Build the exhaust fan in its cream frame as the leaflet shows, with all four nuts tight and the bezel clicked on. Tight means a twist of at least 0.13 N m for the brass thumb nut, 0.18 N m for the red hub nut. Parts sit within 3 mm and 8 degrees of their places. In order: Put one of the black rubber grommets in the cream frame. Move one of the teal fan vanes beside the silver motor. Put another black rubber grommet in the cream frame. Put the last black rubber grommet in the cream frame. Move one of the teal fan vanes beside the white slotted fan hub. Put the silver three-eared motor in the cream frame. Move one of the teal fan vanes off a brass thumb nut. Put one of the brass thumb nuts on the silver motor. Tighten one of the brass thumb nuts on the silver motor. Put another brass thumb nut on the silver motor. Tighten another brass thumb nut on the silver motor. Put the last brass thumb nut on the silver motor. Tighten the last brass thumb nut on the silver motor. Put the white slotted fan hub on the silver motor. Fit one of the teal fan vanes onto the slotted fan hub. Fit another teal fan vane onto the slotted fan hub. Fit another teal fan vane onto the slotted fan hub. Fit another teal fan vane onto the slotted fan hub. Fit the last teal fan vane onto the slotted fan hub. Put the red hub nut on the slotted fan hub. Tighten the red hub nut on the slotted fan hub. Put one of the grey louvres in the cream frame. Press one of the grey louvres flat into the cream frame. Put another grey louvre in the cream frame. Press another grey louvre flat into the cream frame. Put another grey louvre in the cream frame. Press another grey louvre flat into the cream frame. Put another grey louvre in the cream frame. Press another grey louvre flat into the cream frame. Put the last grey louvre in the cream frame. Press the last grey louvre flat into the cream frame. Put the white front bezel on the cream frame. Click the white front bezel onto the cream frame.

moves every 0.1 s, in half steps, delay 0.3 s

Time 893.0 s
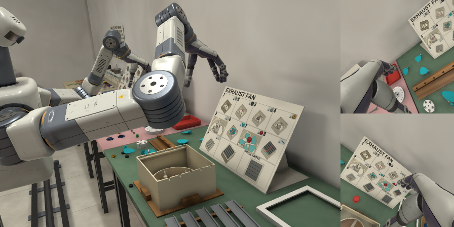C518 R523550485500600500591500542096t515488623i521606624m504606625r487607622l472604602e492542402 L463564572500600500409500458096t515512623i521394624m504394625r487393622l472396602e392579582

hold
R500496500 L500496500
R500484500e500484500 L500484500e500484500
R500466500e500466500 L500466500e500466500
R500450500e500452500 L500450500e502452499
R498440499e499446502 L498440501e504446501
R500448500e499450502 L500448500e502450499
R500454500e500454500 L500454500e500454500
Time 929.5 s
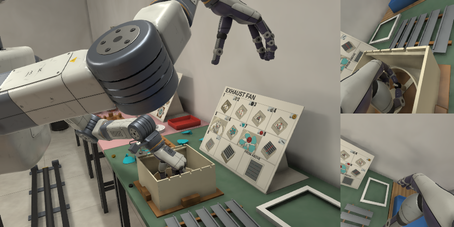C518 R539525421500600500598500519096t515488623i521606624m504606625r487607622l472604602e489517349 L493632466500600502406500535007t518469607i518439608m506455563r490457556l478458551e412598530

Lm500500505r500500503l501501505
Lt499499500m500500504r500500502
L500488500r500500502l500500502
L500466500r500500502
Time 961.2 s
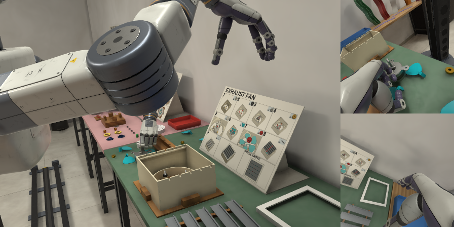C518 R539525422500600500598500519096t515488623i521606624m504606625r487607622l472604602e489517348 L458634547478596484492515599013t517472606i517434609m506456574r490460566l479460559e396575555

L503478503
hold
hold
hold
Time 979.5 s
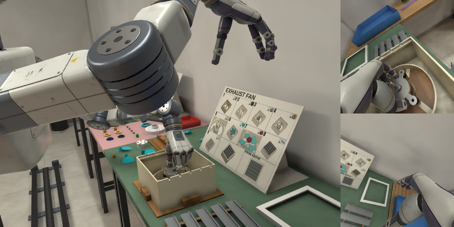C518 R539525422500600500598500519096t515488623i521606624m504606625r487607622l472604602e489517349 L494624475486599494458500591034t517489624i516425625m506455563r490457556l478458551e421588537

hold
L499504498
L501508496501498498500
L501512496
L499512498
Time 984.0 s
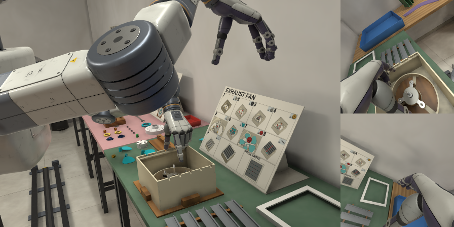C518 R539525422500600500598500519096t515488623i521606624m504606625r487607622l472604602e489517349 L494606475488599494457500590071t515512623i515395624m506457574r490460566l479461560e425583539

hold
hold
L490504523498504501500t500497501i500506501
L478508549498508501500t500488501i500517498
L464512577496510501500i500517497
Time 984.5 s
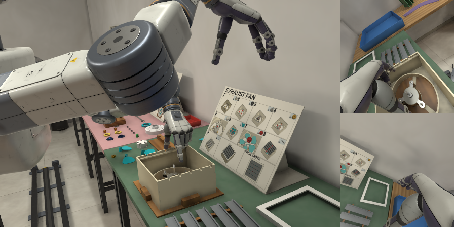C518 R539525422500600500598500519096t515488623i521606624m504606625r487607622l472604602e489517349 L494606475488599494457500590072t515512623i515395624m506457574r490460566l479461560e425583539

L456516592494512502500t500489500i500515489
L452518601492514502500t500491496i501513485
L452518603492516502500t500489490i501511488
L454518601494516502500t500488483i501509493
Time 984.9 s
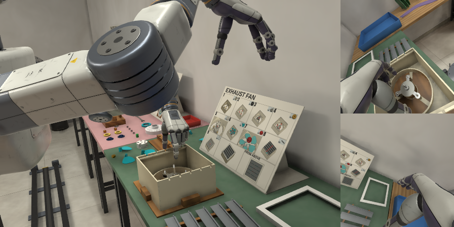C518 R539525421500600500598500519096t515488623i521606624m504606625r487607622l472604602e489517349 L490607483487599493461501592054t515502625i515411623m506457574r490460566l479461560e420582543

L454518601495516503500t501490486i501509499
L452518601495514503500t501489492i501505500
L452518603495514503500t501490497i501505500
L452518601495516503500t500494499i500501499
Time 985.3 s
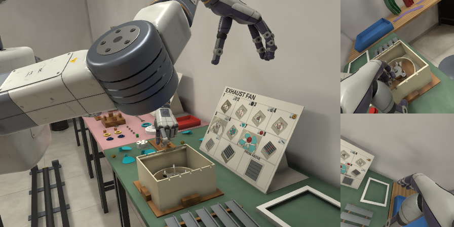C518 R539525422500600500598500519096t515488623i521606624m504606625r487607622l472604602e489517349 L481610502486598490470506595033t516488615i516426608m506457574r490460566l479461560e407578551

L454518601495516503500t500499499i501504498m500500499r500500499l500500499
L454518601495516503500t500501500i500501500m500500501r500500501l500499500
L453520599495514505500t501497500e487476512
L456528592495514505500m500500501r500500501
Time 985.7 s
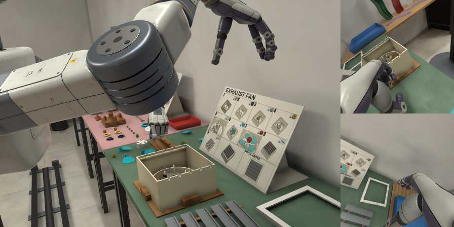C518 R539525422500600500598500519096t515488623i521606624m504606625r487607622l472604602e489517349 L471614522483598487480509598017t517477606i517432608m506457574r490460566l479461560e398573556

L463536582497512505500t500498500i500502500
L476544552499508502500t500494498i501507497m500500497r500500497l500500498
L490544523t500498499i500502499m500500499r500500499l500501500
L497532503t500499500i499498501
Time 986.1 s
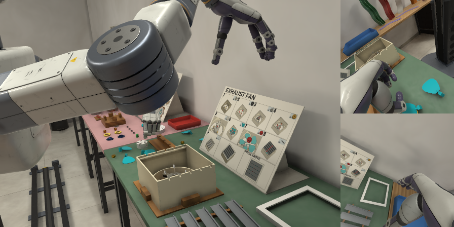C518 R539525422500600500598500519096t515488623i521606624m504606625r487607622l472604602e489517348 L462618541479597485489513599015t517475606i518433608m506457575r490460566l479460560e395569558

Lt500502501m500500502r500500501
Lm500500501r500500501
Li500499500
hold
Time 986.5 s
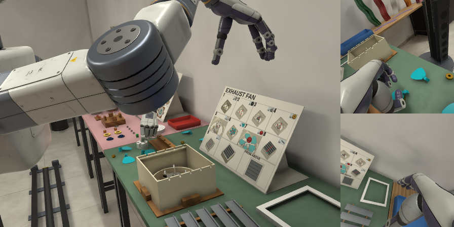C518 R539525422500600500598500519096t515488623i521606624m504606625r487607622l472604602e489517348 L459625548478596485493514599010t517471605i518436607m506457573r490460565l479461559e396571557

L499510498
L497528497
L495544495
L495546495
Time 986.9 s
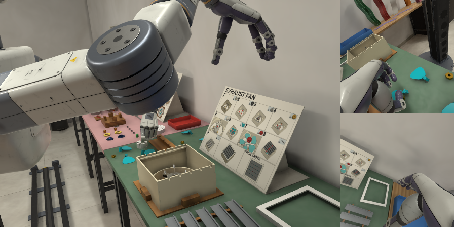C518 R539525422500600500598500519096t515488623i521606624m504606625r487607622l472604602e489517348 L459626548478596485493514599013t517473606i517434608m506457574r490460566l479461560e396571557

L497540497
L497532497
L498520499
hold
